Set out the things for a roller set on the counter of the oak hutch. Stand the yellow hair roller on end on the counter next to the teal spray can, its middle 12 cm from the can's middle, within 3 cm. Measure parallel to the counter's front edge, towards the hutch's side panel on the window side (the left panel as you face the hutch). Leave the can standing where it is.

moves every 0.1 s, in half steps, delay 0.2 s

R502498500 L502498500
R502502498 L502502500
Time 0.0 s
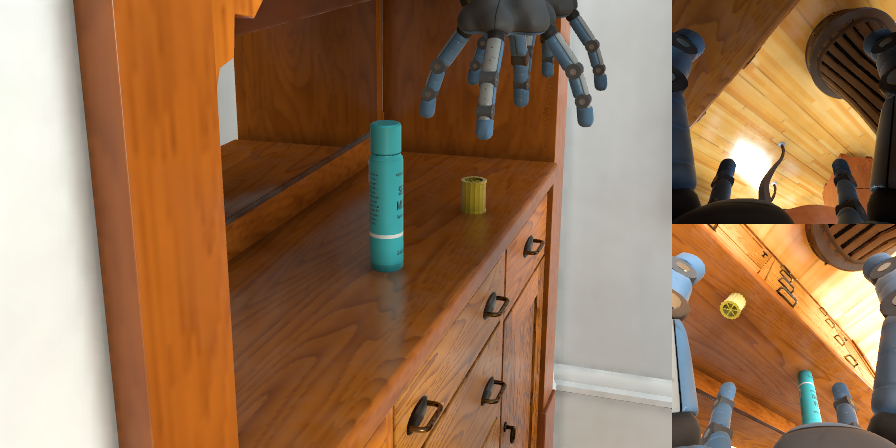C518 R584574675500600500462500408196t500390679i609500679m500609679r391500679e638526760 L555569585500600500538500592195t500610679i610500679m500390679r390500679e549495481

R502512498e498514500 L502512500e498514502
R504524501e500528500 L504524501e498528502
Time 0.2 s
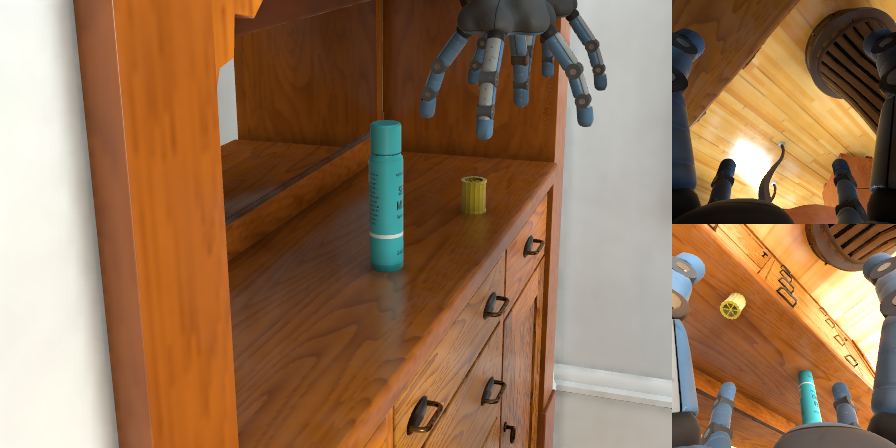C518 R584574675500600500462500408196t500390679i609500679m500609679r391500679e638526760 L555569585500600500538500592195t500610679i610500679m500390679r390500679e549495481

R504534501e500538500 L504534499e498540502
R502542500e500544500 L502542500e498544502
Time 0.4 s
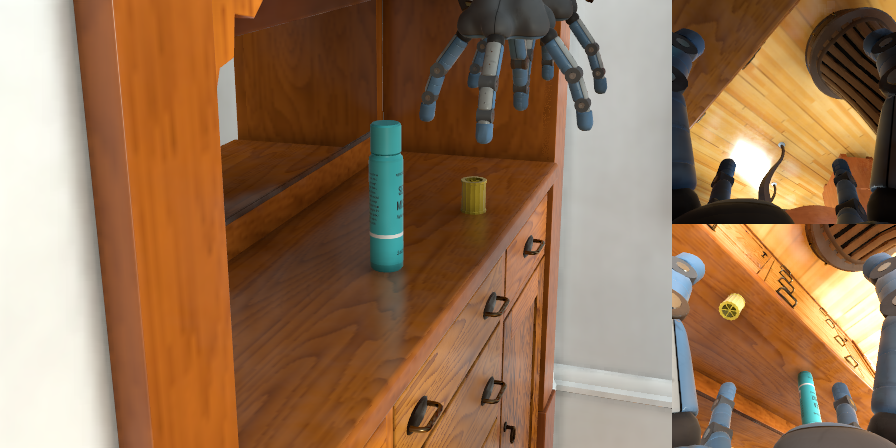C518 R584575674500600500462500408196t500390679i609500679m500609679r391500679e638527760 L555570585500600500538500592195t500610679i610500679m500390679r390500679e549496481

R502552498e500552500 L502552500e495550503
R502548500e500548500 L502548500e497548504
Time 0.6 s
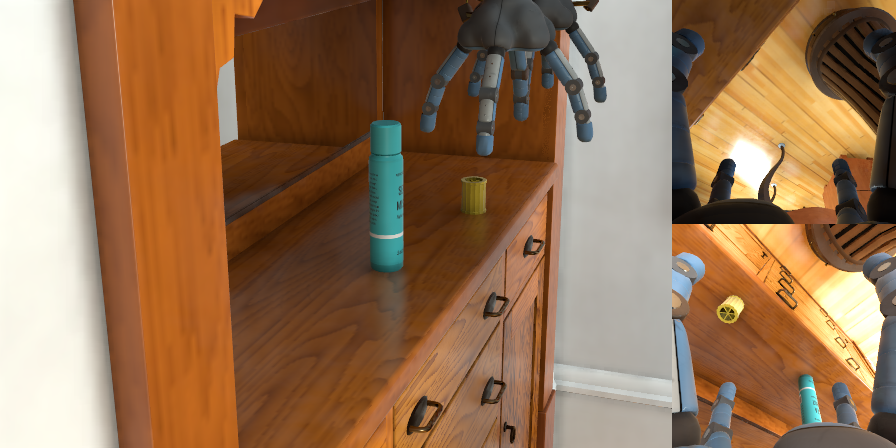C518 R584579675500600500462500408196t500390679i609500679m500609679r391500679e638531760 L555574585500600500538500592195t500610679i610500679m500390679r390500679e549501481

R502544500e500546500 L502544498e498546502
R502538500e498542500 L504538499e498542502
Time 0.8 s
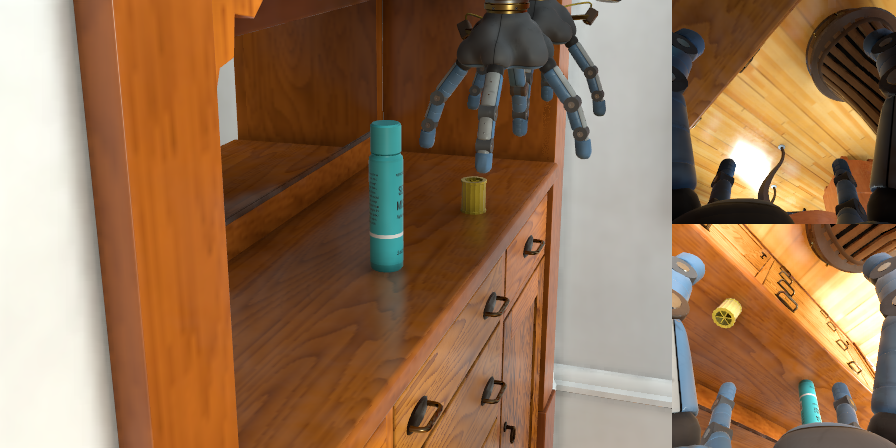C518 R584586675500600500462500408196t500390679i609500679m500609679r391500679e638537760 L555582585500600500538500592195t500610679i610500679m500390679r390500679e548506481

R502538498e498542500 L504538501e498540502
R502540498e498542500 L502538500e497542504
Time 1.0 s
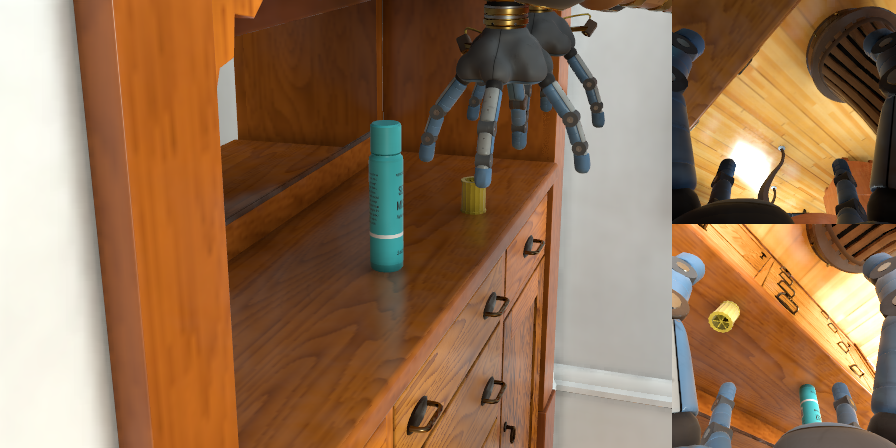C518 R584591675500600500462500408196t500390679i609500679m500609679r391500679e638541760 L555586585500600500538500592195t500610679i610500679m500390679r390500679e548511481

R502538500e500540500 L502536500e498542502
R502536500e500540500 L502536500e498542502
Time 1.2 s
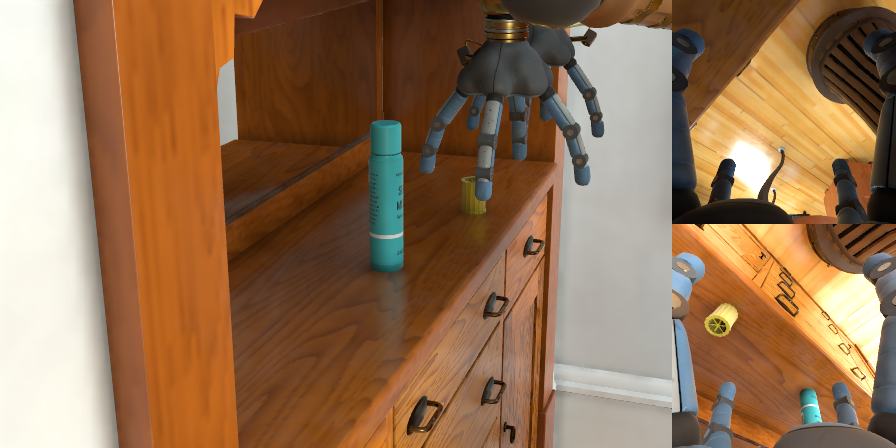C518 R584594675500600500462500408196t500390679i609500679m500609679r391500679e638546760 L555590585500600500538500592195t500610679i610500679m500390679r390500679e549515481

R504536501e500540500 L502536500e498540502
R504538499e500542500 L504538499e498542502
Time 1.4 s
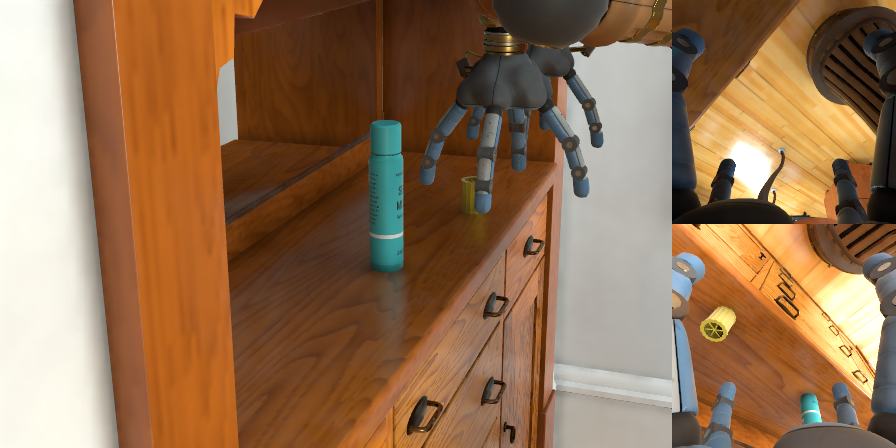C518 R584599675500600500462500408196t500390679i609500679m500609679r391500679e638550760 L555595585500600500538500592195t500610679i610500679m500390679r390500679e548519481

R502534500e498538500 L504534499e498538502
R502536500e498538500 L502536500e497538504
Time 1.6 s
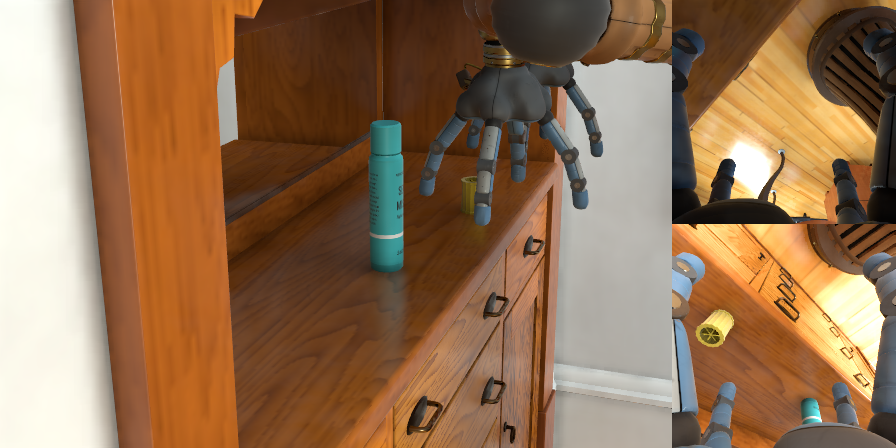C518 R584604675500600500462500408196t500390679i609500679m500609679r391500679e638555760 L555599585500600500538500592195t500610679i610500679m500390679r390500679e548524481

R502538500e498540500 L502538500e497540504
R502538500e498542500 L502538500e498542502
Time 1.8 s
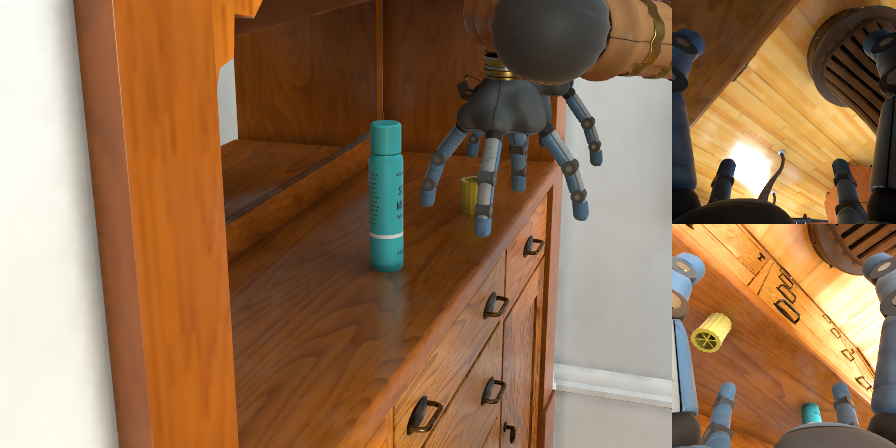C518 R584607675500600500462500408196t500390679i609500679m500609679r391500679e638559760 L555603585500600500538500592195t500610679i610500679m500390679r390500679e549528481

R502534498e498538500 L502532500e500540502
R502524498e496532499 L502524500e500534502
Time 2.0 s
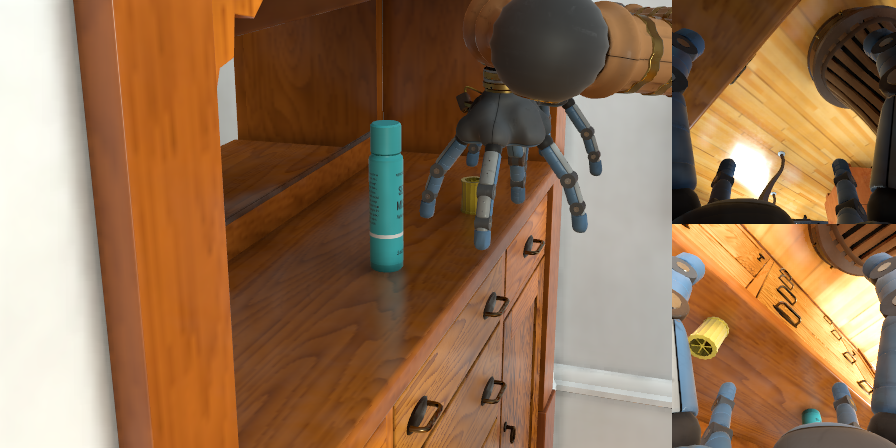C518 R584612675500600500462500408196t500390679i609500679m500609679r391500679e638563760 L555608585500600500538500592195t500610679i610500679m500390679r390500679e548532481

R502512500 L502512498
R502502500
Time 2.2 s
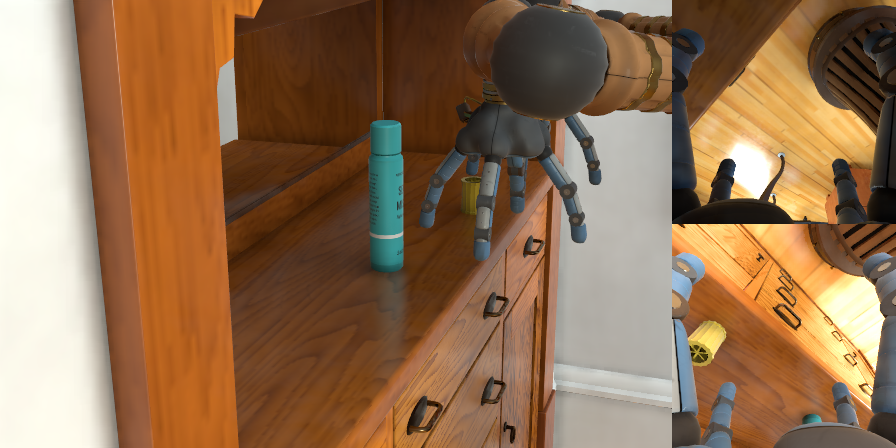C518 R584615675500600500462500408196t500390679i609500679m500609679r391500679e638567760 L555610585500600500538500592195t500610679i610500679m500390679r390500679e549536481

hold
hold
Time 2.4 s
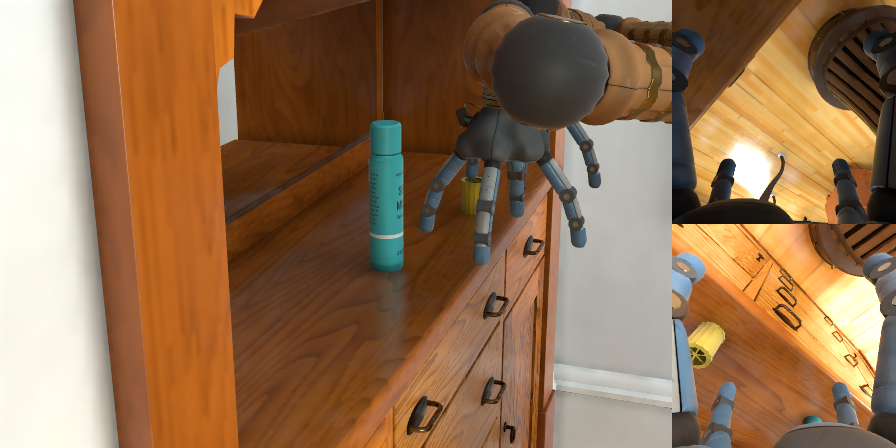C518 R584616675500600500462500408196t500390679i609500679m500609679r391500679e638569760 L555612585500600500538500592195t500610679i610500679m500390679r390500679e549538481

hold
R494500517499510510500t500503500i497500500m500497500r503500500e530484514 L493500479
R483500536497520518500t500509500i491500500m500491500r509500500e555470524 L482500455
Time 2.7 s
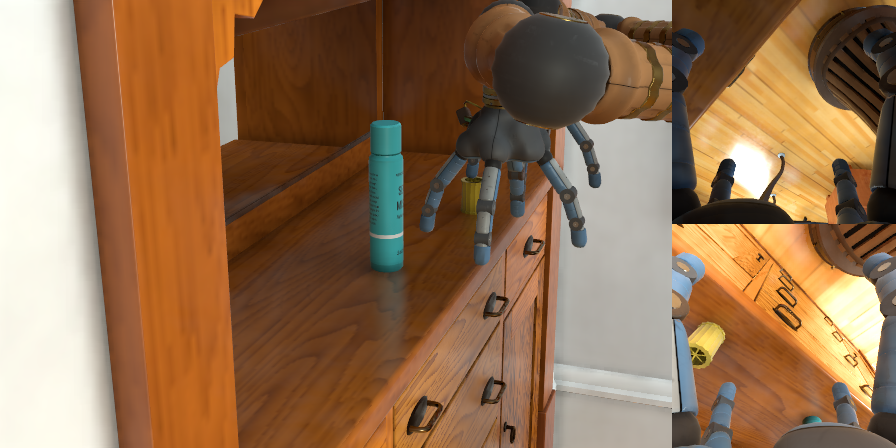C518 R584616675500600500462500408196t500390679i609500679m500609679r391500679e638569760 L555612585500600500538500592195t500610679i610500679m500390679r390500679e549538481

R477498545497526522500t500512500i488500500m500488500r512500500e565486525 L476498430
R473498549494528525500t500510500i489500500m500489500r511500500e570514522 L468498415
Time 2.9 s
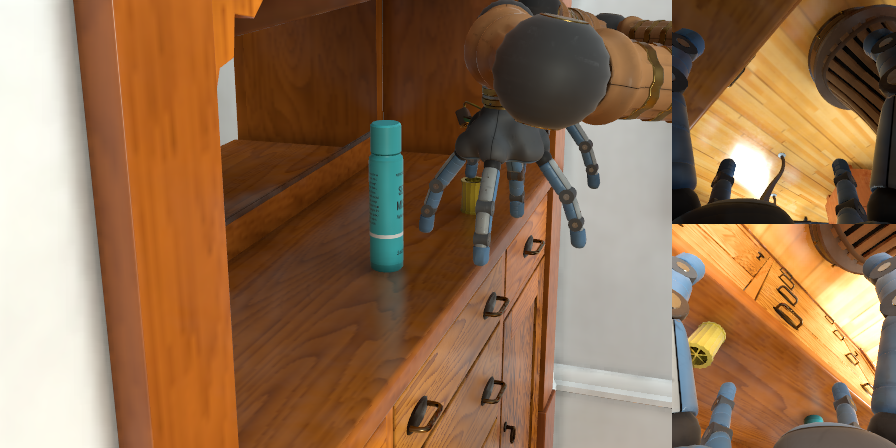C518 R583617676498600500459499409196t500391679i609500679m500609679r391500679e640568761 L554612583500600500538500592195t500610679i610500679m500390679r390500679e550538479

R468498552494528525500t500508500i489500500m500489500r511500500 L461500406
R464498555496526526500t500505500i489500500m500489500r511500500 L459500405
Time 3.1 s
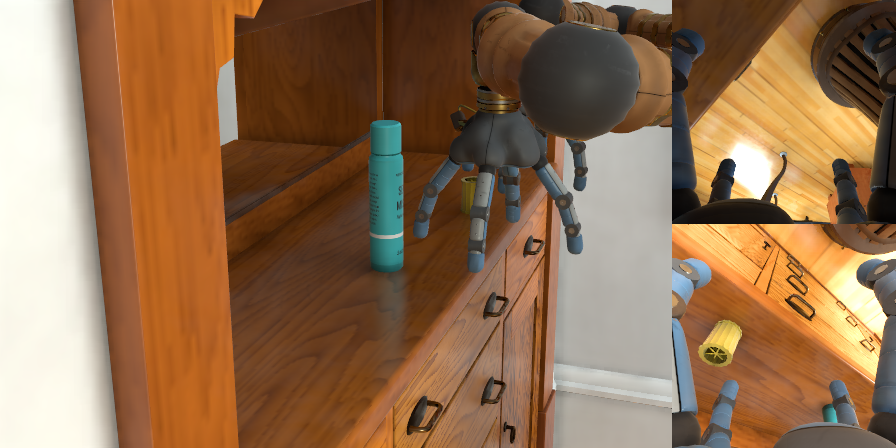C518 R580617681490599499451494413183t500399679i601500679m500601679r399500679e647565764 L551612576500600500538500592195t500610679i610500679m500390679r390500679e556540472

R461498559496526526500t500505500i489500500m500489500r511500500 L457498405
R463498561497524522500t500506500i489500500m500489500r511500500 L459496405
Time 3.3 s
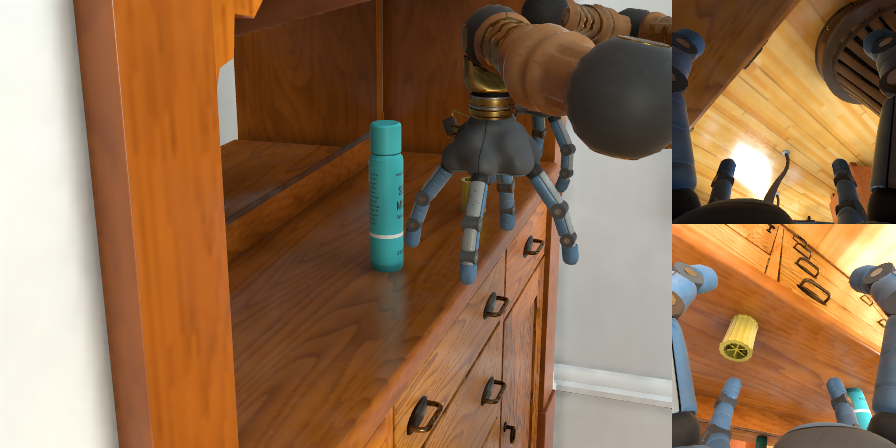C518 R577616685482598498445489418174t500403679i596500679m500596679r404500679e655568766 L548612568500600501538499592195t500610679i610500679m500390679r390500679e565542463

R470498552498516514500t500507500i489500500m500489500r511500500 L461496406
R478498539t500508500i489500500m500489500r511500500 L465498406
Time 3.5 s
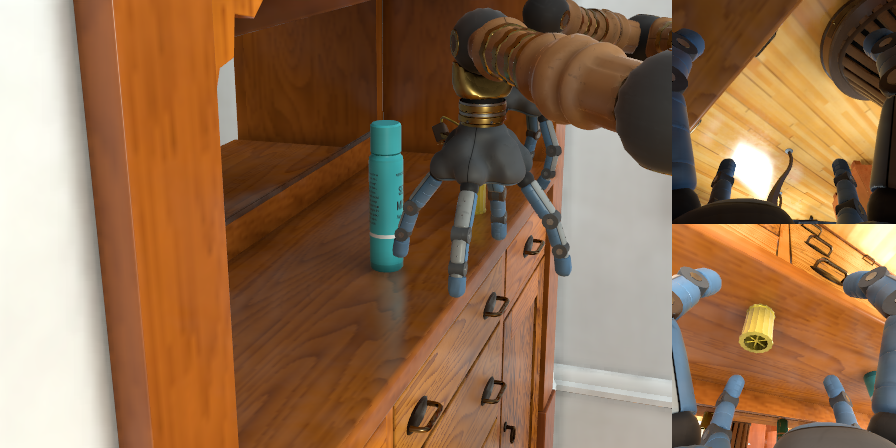C518 R572616691474596499438482424163t500407679i589500679m500589679r411500679e661572767 L544612558500600501539499592195t500610679i610500679m500390679r390500679e574544455

R489498521t500509500i489500500m500489500r511500500 L465498406
Rt500509500i489500500m500489500r511500500 L465498408
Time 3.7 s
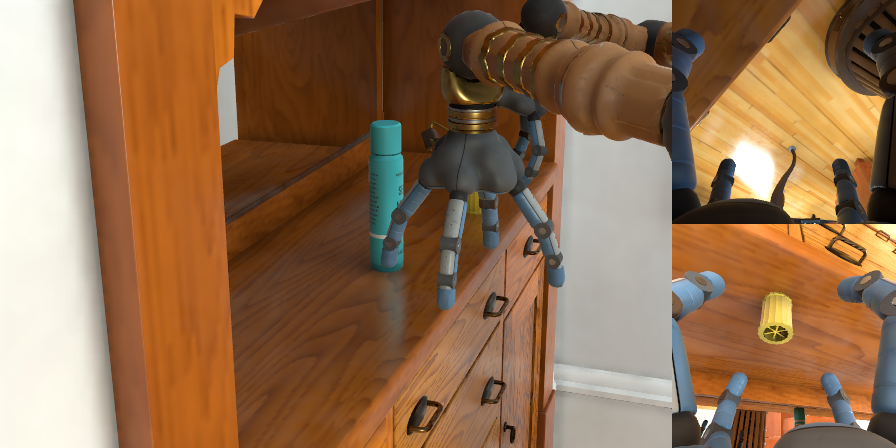C518 R567616699466594500433476430150t500412679i581500679m500582679r418500679e665574768 L538611545500600501539499592195t500610679i610500679m500390679r390500679e582546450

Rt500509500i488500500m500488500r512500500 L466500412
Rt500509500i488500500m500488500r512500500 L468500423
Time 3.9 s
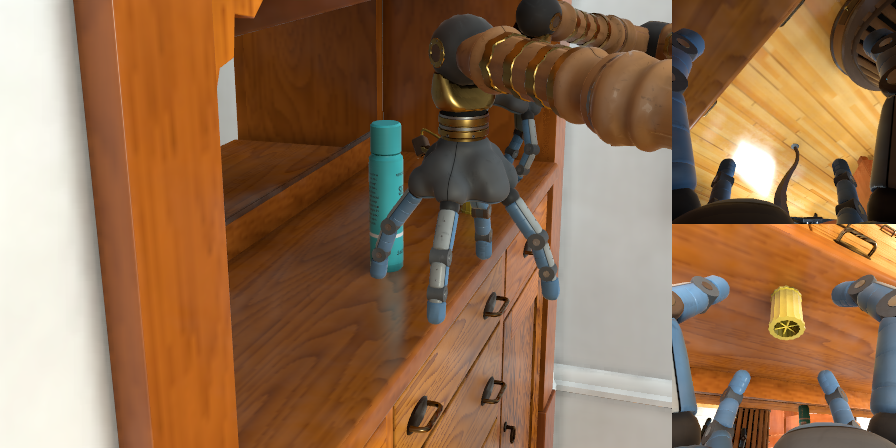C518 R565616701466594500433476430139t500417679i575500679m500575679r425500679e666574768 L534611534501600501539499592195t500610679i610500679m500390679r390500679e590547446

Rt500509500i488500500m500488500r512500500 L478500442
Rt500510500i488500500m500488500r512500500 L485500464
